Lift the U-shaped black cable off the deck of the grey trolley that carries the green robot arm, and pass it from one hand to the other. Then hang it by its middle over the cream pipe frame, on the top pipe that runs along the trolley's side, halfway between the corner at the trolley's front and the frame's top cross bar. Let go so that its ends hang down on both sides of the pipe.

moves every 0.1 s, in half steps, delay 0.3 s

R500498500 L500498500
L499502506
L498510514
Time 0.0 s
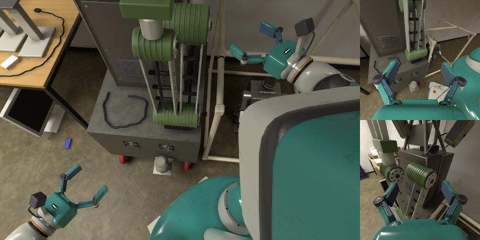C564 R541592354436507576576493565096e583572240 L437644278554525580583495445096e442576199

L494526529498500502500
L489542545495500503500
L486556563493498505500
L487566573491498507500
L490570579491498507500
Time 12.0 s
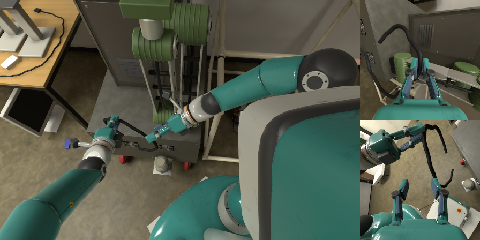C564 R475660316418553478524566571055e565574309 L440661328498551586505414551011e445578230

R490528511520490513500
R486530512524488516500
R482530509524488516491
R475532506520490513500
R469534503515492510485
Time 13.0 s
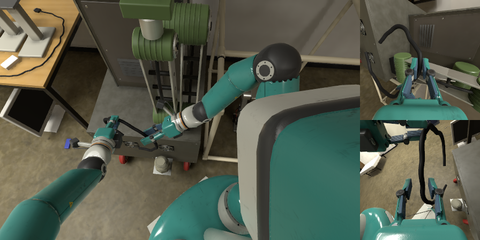C564 R466675319413544479503548588040e551585324 L440661329498551586505414551011e445578230

R502496500500500500460
hold
hold
hold
R500496498
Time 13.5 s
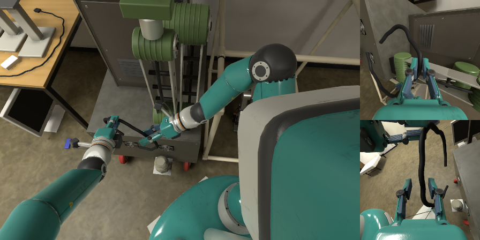C564 R465675319413544479503548588040e549586325 L440661329498551586505414551011e445578230

hold
hold
hold
hold
hold
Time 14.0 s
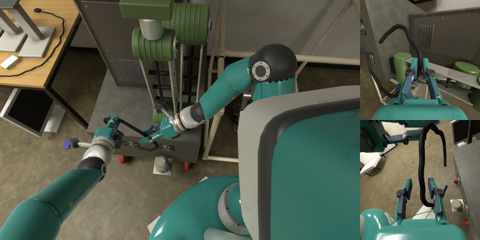C564 R465675319413544479503548588035e549586325 L440661329498551586505414551011e445578230

hold
hold
hold
hold
hold
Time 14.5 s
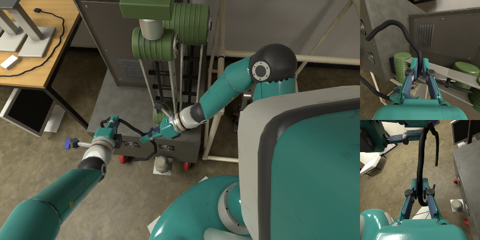C564 R465675319413544479503548588010e549586325 L440661329498551586505414551011e445578230

hold
hold
L502496498500500500529
hold
hold
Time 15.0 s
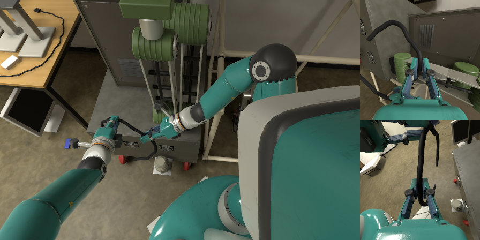C564 R465675319413544479503548588010e549586325 L440661329498551586505414551011e445578230

hold
hold
hold
L500496500500500500505
L499492492
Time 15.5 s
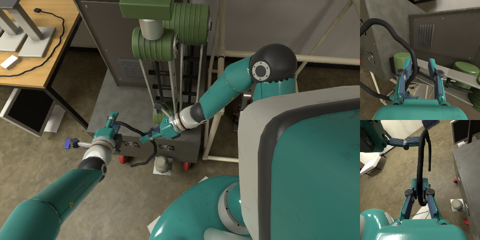C564 R465675319413544479504548587010e549586325 L440661328498551586505414551040e445578230

L501486482500500500519
R508494501 L502476462500502502500
R516490504 L502468444499504506530
R531486507 L501462427500506512500
R545482509 L503460415500510516523
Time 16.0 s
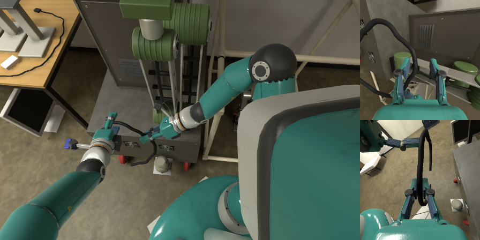C564 R465675319413544479503548588010e549586324 L440660326498551586505414551053e445577228

R563476514502500500500 L503462415499514520500
R576470518 L503468426499514522513
R590468520504502499500 L502478446499510518500
R600468521507502497500 L501486466500506512500
R604466518509502495500 L501492482
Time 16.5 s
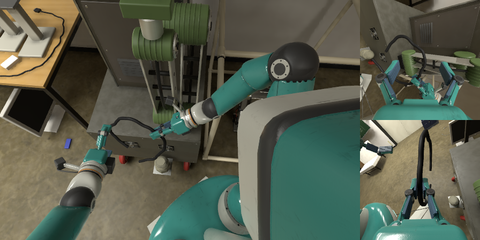C564 R477671322413544480504547588010e558583322 L440650306498551586521416551092e452571208

R607466516511502494500 L501494494500502502500
R607468516511504494500
R607468516511504494500
R605468516511504494500
R605468516513502494500
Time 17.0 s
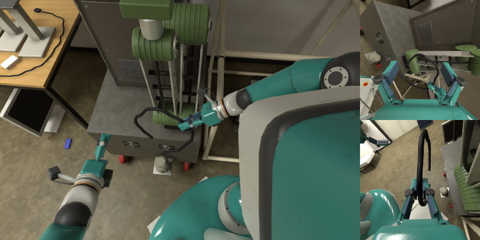C564 R504663327414549486508540591010e577575308 L441648300498551586530418550096e456569198

R606468518513502492500
R608468520513504492500
R606470524513506492500
R605470528515504492500
R604470536518504491500
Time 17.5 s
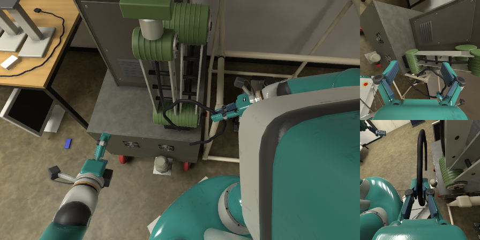C564 R532656332417555495514529595010e584569289 L441648300498551586530418550096e456569199

R601472542518506491500
R597474551517506493500
R592476562517506493500
R581478577518506491500
R569480589518506491500
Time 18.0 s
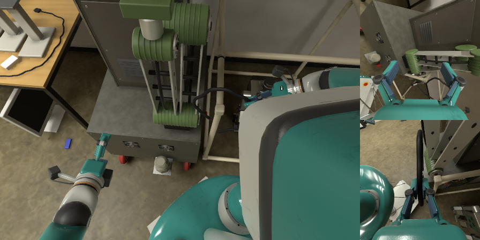C564 R559649341421561508520513597010e582568284 L441648300498551586530418550096e456569199

R554484599515504492500 L500498498
R538488607515504496500
R521490612510504498500
R509492615506504499500
R500496609
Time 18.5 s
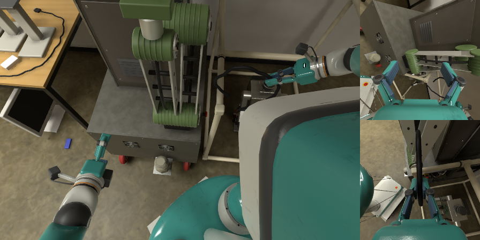C564 R578645363427565520524498597010e588572294 L441648299498551586530418550096e456569199

R495498600504502501500
R489498583
R488498567
R489498547
R493496531
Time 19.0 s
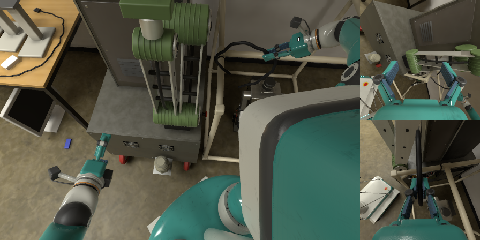C564 R579644390428566523526494596010e594583312 L441648300498551586530418550096e456569198

R496496516
hold
R500496500
hold
hold
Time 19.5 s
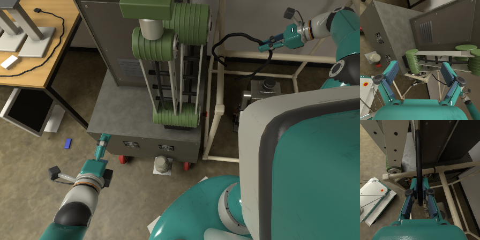C564 R577645399428565524526494596010e594589320 L441648300498551586530418550096e456569198

hold
hold
R493500503
R483508506
R466522511498498500500 L500496500
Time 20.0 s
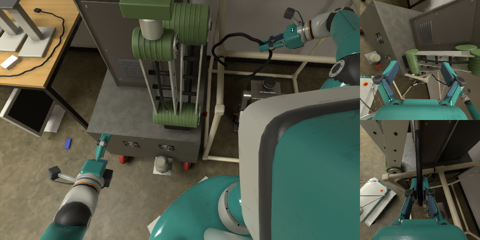C564 R577645399428565524526494596010e594589320 L441648300498551586530418550096e456569198

R451532515498496498500
R441546517497496495500
R437556517497496495500
R441566513495494493500
R450572511495492493500
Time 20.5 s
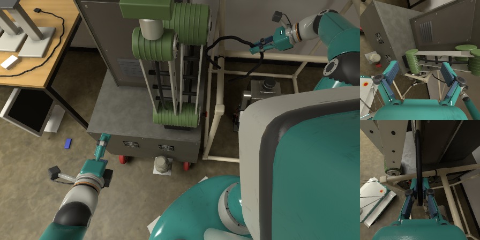C564 R569651402429567522524495597010e592591323 L441648300498551586530418550096e456569198

R463580504495492491500
R474584498493490491500
R487586494493490491500
R499586492493492491500
R505578491495494493500
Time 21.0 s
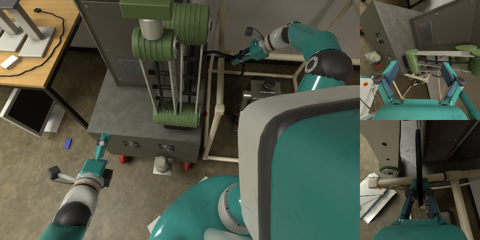C564 R555671405432572513517498598010e587597331 L441648300498551586530418550096e456569198

R509566491497494495500
R509550493
R507536497
R504524499
R502516498
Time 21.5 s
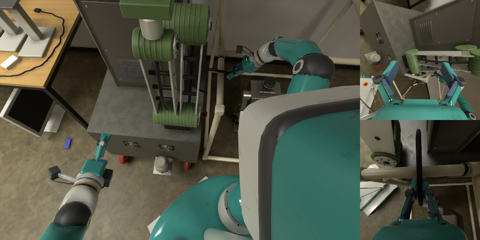C564 R555692403437577505510502599010e587608339 L441648300498551586530418550096e456569198

R502508498
R504506499
R504506499
hold
hold
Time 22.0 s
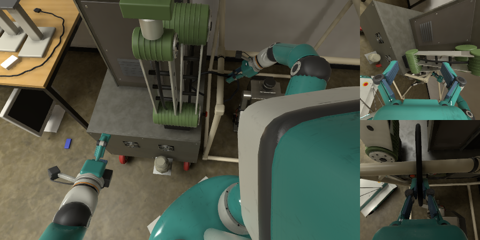C564 R556697403436577505510502599010e588612341 L441648299498551586530418550096e456569198

hold
R502498500500500500500
hold
hold
hold
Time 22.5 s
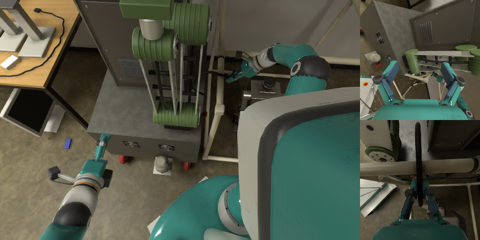C564 R556698403436576505510502599010e588612341 L441648299498551586530418550096e456569199

hold
R500498500500500500500
hold
hold
hold
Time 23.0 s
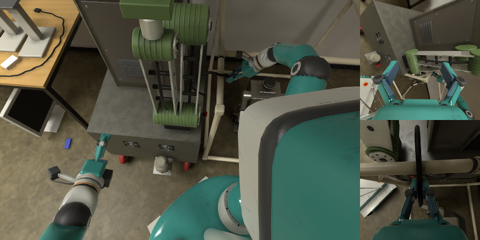C564 R556697403435576506510501599010e588612341 L441648299498551586530418550096e456569198

R500498500500500500526
hold
hold
R500498498
hold
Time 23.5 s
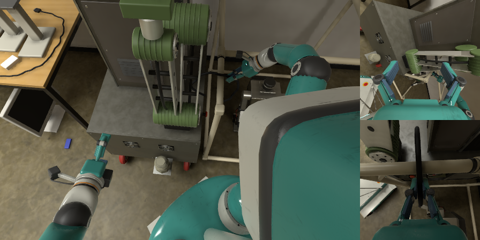C564 R556697403435576506510501599013e588612341 L441648300498551586530418550096e456569198

hold
R504496501498500498500
R508494499499500496500
R515486496499502496500
R525472494498502498504
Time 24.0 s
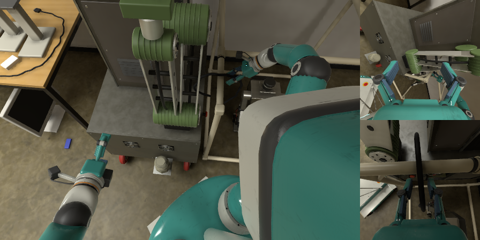C564 R556698403435576506510501599036e588612341 L441648300498551586530418550096e456569198

R537458496500500500513
R549448495500500500500
R560442493500500500534
R570436492
R572438493500498500530
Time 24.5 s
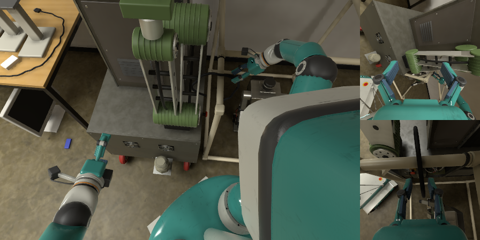C564 R562692402437577505511502599042e589609339 L441648300498551586530418550096e456569198

R566444494
R554454494498500500517
R539466496
R523480497
R510490500
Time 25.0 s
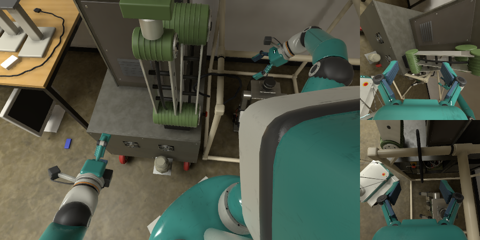C564 R580677401437577505510502599092e595606334 L441648300498551586530418550096e456569198

hold
hold
hold
hold
hold
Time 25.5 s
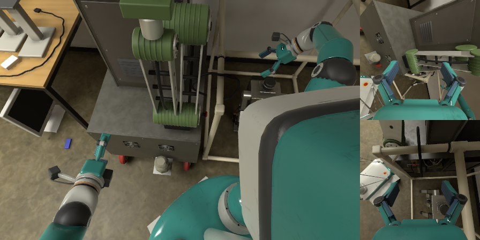C564 R584673400437578505511503599096e597606333 L441648300498551586530418550096e456569198

hold
hold
hold
hold
hold
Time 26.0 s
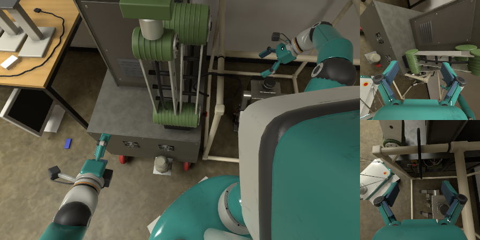C564 R584673400437578505511502599096e597606333 L441648300498551586530418550096e456569198

hold
hold
hold
hold
hold
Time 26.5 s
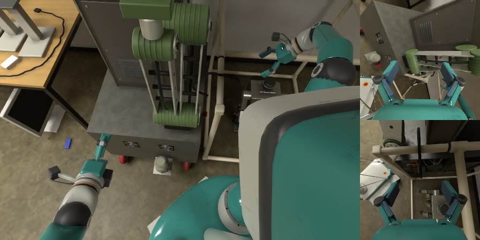C564 R584673400437578505511502599096e597606333 L441648300498551586530418550096e456569198

hold
hold
hold
hold
